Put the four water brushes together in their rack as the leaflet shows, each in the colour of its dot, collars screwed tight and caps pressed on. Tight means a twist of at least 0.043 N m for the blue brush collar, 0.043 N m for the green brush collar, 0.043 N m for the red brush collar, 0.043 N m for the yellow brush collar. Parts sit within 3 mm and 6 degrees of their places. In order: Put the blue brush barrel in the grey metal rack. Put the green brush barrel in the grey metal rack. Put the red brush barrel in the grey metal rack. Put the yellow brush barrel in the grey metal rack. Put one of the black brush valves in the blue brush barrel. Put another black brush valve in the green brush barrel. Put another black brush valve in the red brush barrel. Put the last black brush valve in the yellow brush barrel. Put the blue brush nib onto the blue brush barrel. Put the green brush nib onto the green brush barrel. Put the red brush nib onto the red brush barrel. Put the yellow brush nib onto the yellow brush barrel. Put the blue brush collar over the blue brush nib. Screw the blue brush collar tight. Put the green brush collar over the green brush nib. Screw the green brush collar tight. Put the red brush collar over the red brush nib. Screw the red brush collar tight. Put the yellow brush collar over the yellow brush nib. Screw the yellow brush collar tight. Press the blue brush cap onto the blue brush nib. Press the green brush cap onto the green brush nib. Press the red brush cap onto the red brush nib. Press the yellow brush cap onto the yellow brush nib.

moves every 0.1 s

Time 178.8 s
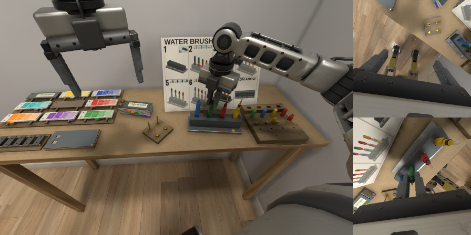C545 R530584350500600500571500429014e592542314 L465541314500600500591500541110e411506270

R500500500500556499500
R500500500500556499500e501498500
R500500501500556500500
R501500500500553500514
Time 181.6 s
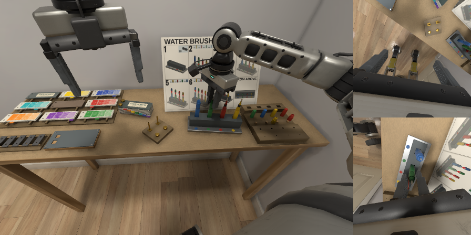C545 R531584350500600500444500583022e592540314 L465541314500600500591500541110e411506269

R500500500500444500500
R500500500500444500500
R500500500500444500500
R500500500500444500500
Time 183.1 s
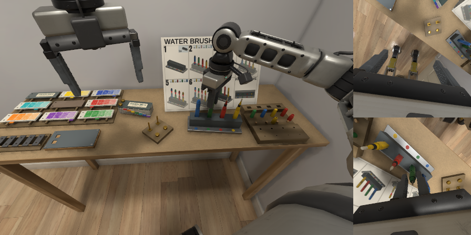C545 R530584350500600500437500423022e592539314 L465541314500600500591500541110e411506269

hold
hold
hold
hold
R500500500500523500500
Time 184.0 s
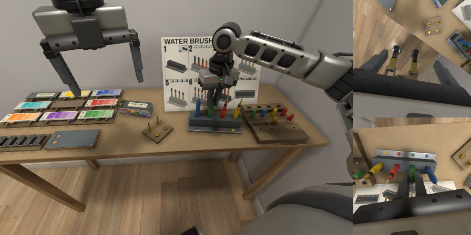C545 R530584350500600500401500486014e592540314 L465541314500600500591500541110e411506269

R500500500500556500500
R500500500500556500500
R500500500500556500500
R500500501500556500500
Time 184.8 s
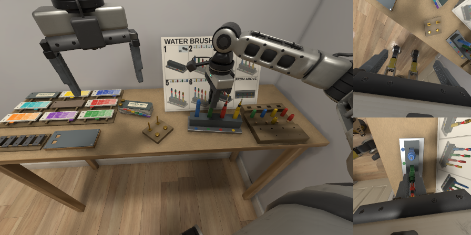C545 R530584350500600500496500600014e592540314 L465541314500600500591500541110e411506269

R501501501500556500500
R500500501500556500500
R500500500500556500500
R500500500500556499500e499499501
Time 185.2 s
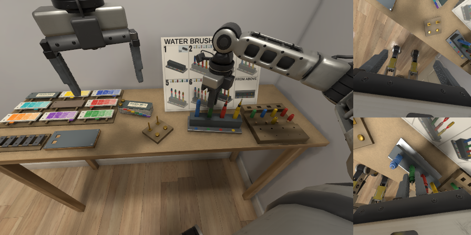C545 R530584350500600500571500570014e592541314 L465541314500600500591500541110e411506269

R501500500500556500500
R501500500500556500500
R501500500500557500500
R500500500500557499500
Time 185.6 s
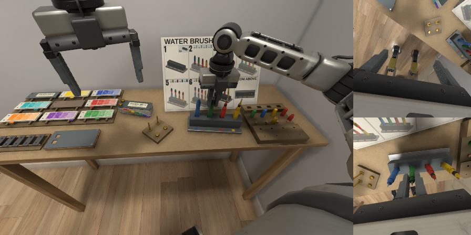C545 R530584350499600500600501494014e592542314 L465541314500600500591500541110e411506269

R500501500500556499500
R500501500500556500500e500499500
R501500500500556500500
R501500500500556500500
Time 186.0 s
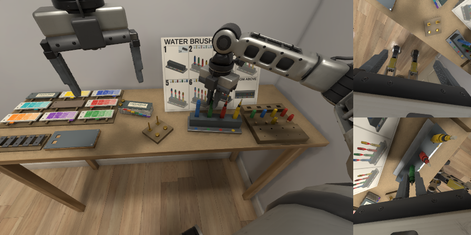C545 R530584350500600500563500422014e592542314 L465541314500600500591500541110e411506270

R500500500500556500500
R500500500500556500500
R500500500500552500515
R500500500500533500508
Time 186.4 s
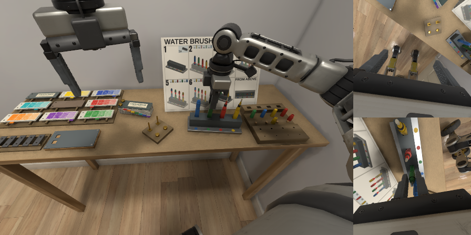C545 R531584350500600500487500401029e592543314 L465541314500600500591500541110e411506269

R500501500500509500500
R500500500500479500500
R500500500500456500500e500495501
R500500500500447500500
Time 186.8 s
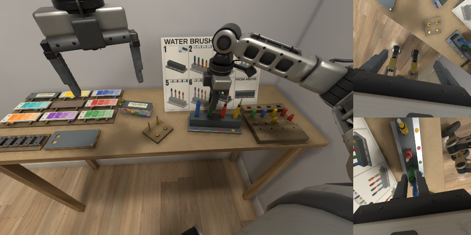C545 R530585350500600500509500400022e592543314 L465541314500600500591500541110e411506269

R500500500500445500500
R500500500500444500500
R500500500500444500500
R500500500500445500500
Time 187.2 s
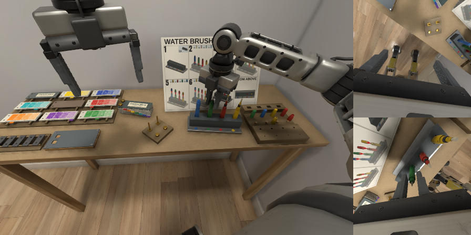C545 R531584350500600500579500439022e592542314 L465541314500600500591500541110e411506269

R500500500500445500500
R500500500500445500500e501496500
R500500500500445500500
R500500500500444500500
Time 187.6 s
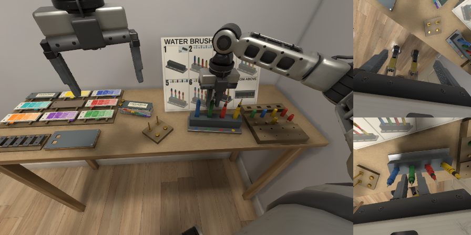C545 R531585350500600500599500516022e592541314 L465541314500600500591500541110e411506269

R500500500500444500500
R500500500500445500500
R500500500500445500500
R500500500500444500500
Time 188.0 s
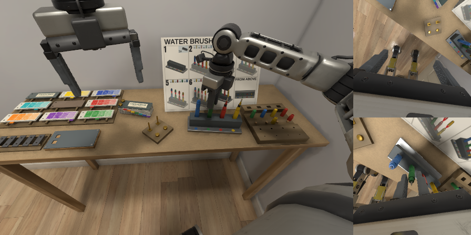C545 R531585350500600500556500583022e592541314 L465541314500600500591500541110e411506270

R500500500501444500500e501496500
R500500500501445500500
R500500500500445500500
R500500500500445500500
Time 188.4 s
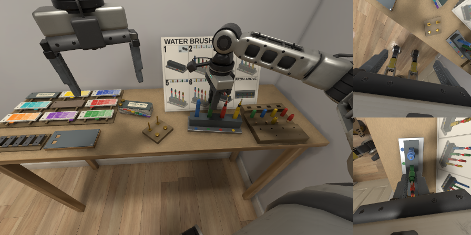C545 R531584350500600500477500597022e592540314 L465541314500600500591500541110e411506270

R500500500500445500500
R500499500500444500500
R500500500500444500500
R500500501500445500500e501496500
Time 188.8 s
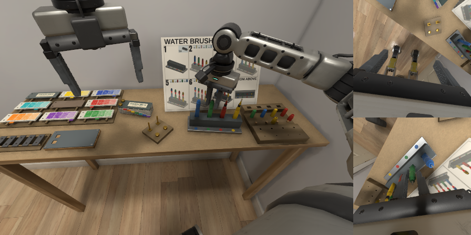C545 R531584350500600500413500549022e592540314 L465541314500600500591500541110e411506269

R500500500501445500500
R500500500500445500500
R500500500500444500500
R500500500500444500500
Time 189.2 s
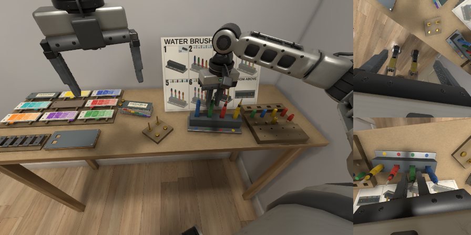C545 R531584350500600500405500470022e592540314 L465541314500600500591500541110e411506270

R500500500500449500500
R500500500500468500500
R500500500500488500500
hold
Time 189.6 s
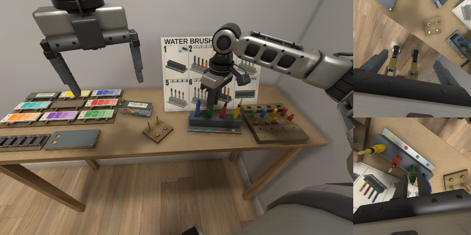C545 R531584350500600500431500428022e592540314 L465541314500600500591500541110e411506269

R500500500500500500478
hold
hold
hold
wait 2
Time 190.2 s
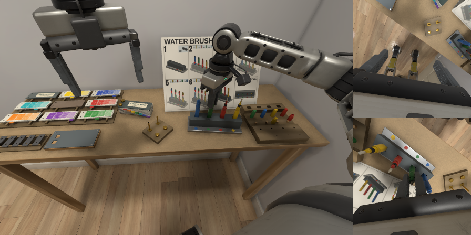C545 R531584350500600500431500428014e592540314 L465541314500600500591500541110e411506269

R500500500500522500505
R500500500500543500500e502498499
R500500500500551500500
R500500500500552500500
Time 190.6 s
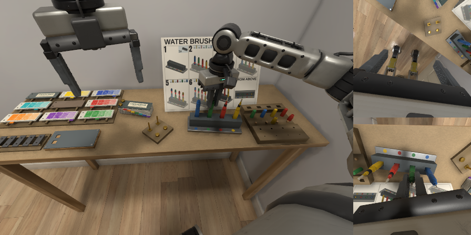C545 R531585350500600500402500479014e592539314 L465541314500600500591500541110e411506270

R500500500500553500500
R500500500500553500500
R500500500500552500500
R500500500500552500500
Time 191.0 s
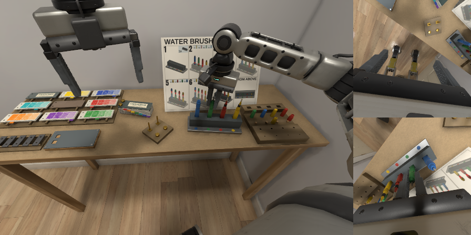C545 R531585350500600500416500554014e592540314 L465541314500600500591500541110e411506270

R500500501500552500500e499498501
R500500501500552499500
R500500501500553499500
R500500500501553500500
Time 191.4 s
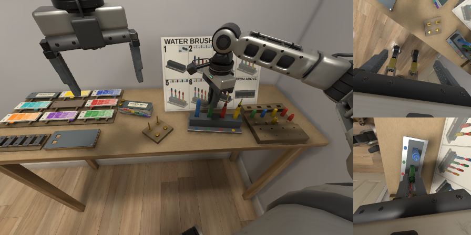C545 R530584350500600499478501598014e592540314 L465541314500600500591500541110e411506269

R500500500501552500500
R500500500500552500500
R500500501500553500500
R500500500500553500500e502498499
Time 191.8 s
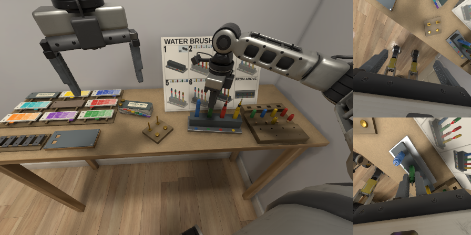C545 R530584350500600500553500585014e592541314 L465541314500600500591500541110e411506269

R500500500500552500500
R500500500500552500500
R500501500500552500500
R501501500500552500500
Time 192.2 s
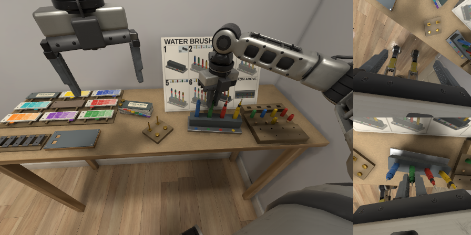C545 R530585350500600500597500524014e592541314 L465541314500600500591500541110e411506270

R501501500500553500500
R500500500500553500500
R500500500500552500500
R500500500500549500500e499498501
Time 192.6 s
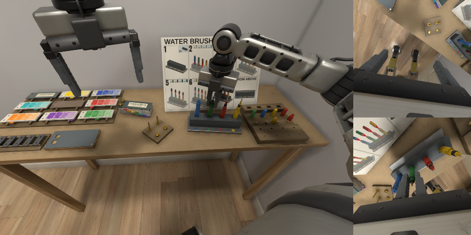C545 R530585350500600500587500450015e592542314 L465541314500600500591500541110e411506269

R500500500500532500500
R500500500500512500505
R500500500500502500500
hold
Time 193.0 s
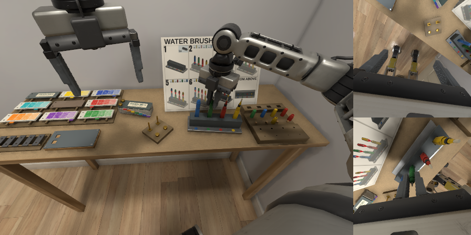C545 R530585350500600500575500434014e592542314 L465541314500600500591500541110e411506269

R500500500500500500505
hold
hold
R500500500500500500515
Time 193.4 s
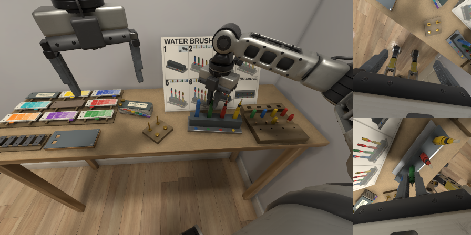C545 R530585350500600500575500434016e592542314 L465541314500600500591500541110e411506269

R500500500500500500510
hold
hold
R500498500
R500495500
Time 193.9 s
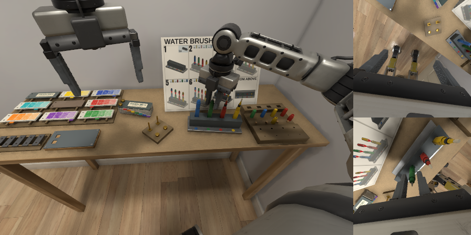C545 R531584350500600500575500434024e592542314 L465541314500600500591500541110e411506269

R500491500
R500487500
R500482500
R500478500
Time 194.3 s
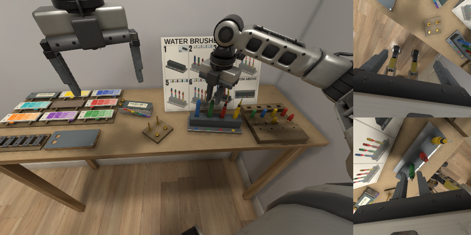C545 R531579350500600500575500434024e591540314 L465541314500600500591500541110e411506269

R505476500500498500500
R514476501500494500500
R529480502500491500500
R543490502500489500500
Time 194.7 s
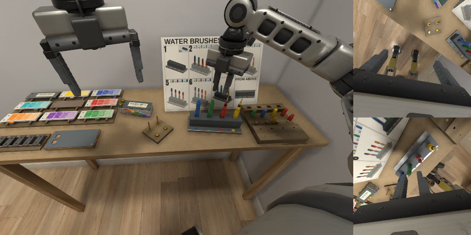C545 R537569350500600500580500440024e594537313 L465541314500600500591500541110e411506269

R552500502500487500500
R554507502500487500500
R554511503500487499500
R553514503500487499500
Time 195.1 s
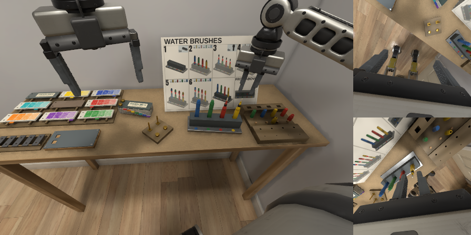C545 R559571351500600500590500457024e607534300 L465541314500600500591500541110e411506269

R553516503500486500500
R552518502500486500500
R552519502500487499500
R551520502500487499500
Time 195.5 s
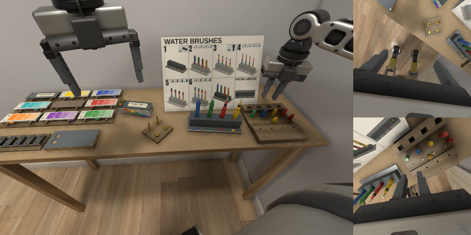C545 R582579352500600500597500475024e615529288 L465541314500600500591500541110e411506270

R551522503500486500500
R550523503500486500500
R548524502500487500500
R544524502500488499500
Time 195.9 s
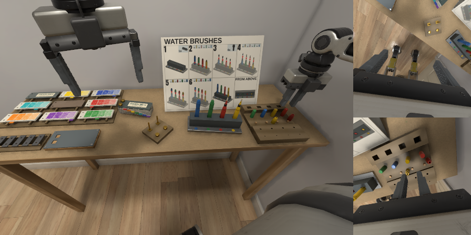C545 R603589353499600500600501495024e617527283 L465541314500600500591500541110e411506269

R535522502501490499500
R523516501501493500500
R512509500500496500500
R504504500
